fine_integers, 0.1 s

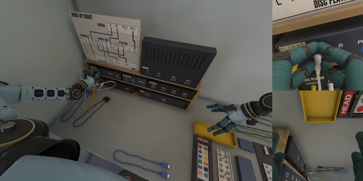R 515 -192 923, -4 50 -87, -100 -8 0, 112, tips 19 -66 131, 19 66 131, -19 66 131, -19 -66 131. L 526 518 953, 98 12 -14, 8 -97 -24, 0, tips 19 5 129, 19 -5 129, -19 -10 131, -19 11 131. Base. Head 26 49. Camera 121 35 1430, 59 29 -75, 43 -90 0
51454,-19241,92272,-20129,18559,5416,11170,1858,-6587,13115,1857,6575,13119,-1857,6571,13121,-1857,-6573,13120,52596,51796,95344,-22022,1394,-18810,0,1853,477,12885,1857,-467,12930,-1857,-981,13092,-1857,1106,13092,0,0,0,4493,8500

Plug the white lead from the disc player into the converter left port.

51546,-19237,92215,-20133,18570,5433,11170,1858,-6583,13117,1857,6567,13123,-1857,6567,13123,-1857,-6567,13123,53055,51730,95415,-21982,1402,-18870,45,1853,-1625,11540,1857,2698,10450,-1857,2748,10328,-1857,-2645,10415,-7,-3,3,4482,8497
